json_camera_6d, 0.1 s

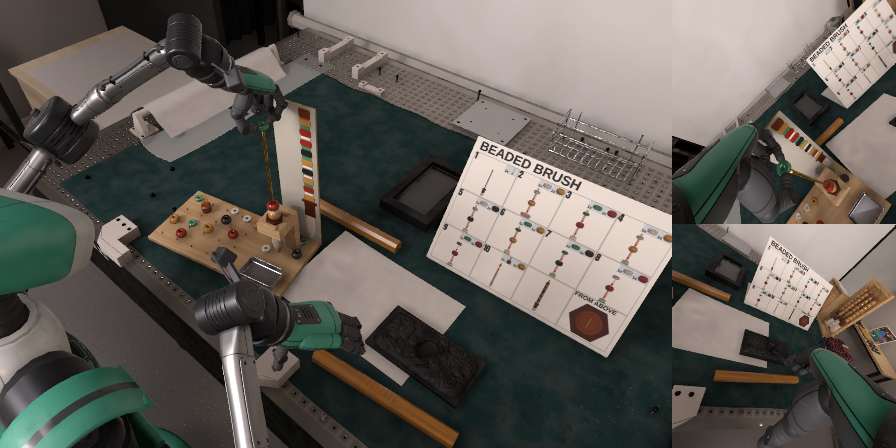R -33 189 754, 1 70 72, 90 -32 30, 96, tips 15 -12 123, 21 106 124, 4 106 125, -13 107 122, -28 104 102. L -135 -175 915, 1 69 72, -75 48 -45, 8, tips 18 -31 106, 18 -62 108, 7 -44 65, -10 -42 57, -22 -41 52. Base. Camera 1706, -1 -70 -72
{"right": {"position": [-0.033, 0.189, 0.754], "rotation": [-0.437, -0.643, 0.629, 0.899, -0.320, 0.298], "gripper": 0.096, "thumb": [0.015, -0.012, 0.123], "index": [0.021, 0.106, 0.124], "middle": [0.004, 0.106, 0.125], "ring": [-0.013, 0.107, 0.122], "little": [-0.028, 0.104, 0.102]}, "left": {"position": [-0.135, -0.175, 0.915], "rotation": [0.658, 0.540, -0.525, -0.753, 0.477, -0.452], "gripper": 0.008, "thumb": [0.018, -0.031, 0.106], "index": [0.018, -0.062, 0.108], "middle": [0.007, -0.044, 0.065], "ring": [-0.010, -0.042, 0.057], "little": [-0.022, -0.041, 0.052]}, "base": [0.000, 0.000, 0.000]}

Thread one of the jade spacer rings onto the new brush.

{"right": {"position": [-0.033, 0.189, 0.754], "rotation": [-0.437, -0.643, 0.629, 0.899, -0.320, 0.298], "gripper": 0.096, "thumb": [0.015, -0.012, 0.123], "index": [0.021, 0.106, 0.124], "middle": [0.004, 0.106, 0.125], "ring": [-0.013, 0.107, 0.122], "little": [-0.028, 0.104, 0.102]}, "left": {"position": [-0.135, -0.172, 0.917], "rotation": [0.657, 0.540, -0.526, -0.753, 0.477, -0.452], "gripper": 0.004, "thumb": [0.018, -0.032, 0.104], "index": [0.019, -0.058, 0.106], "middle": [0.007, -0.044, 0.065], "ring": [-0.011, -0.043, 0.057], "little": [-0.021, -0.041, 0.052]}, "base": [0.000, 0.000, 0.000]}
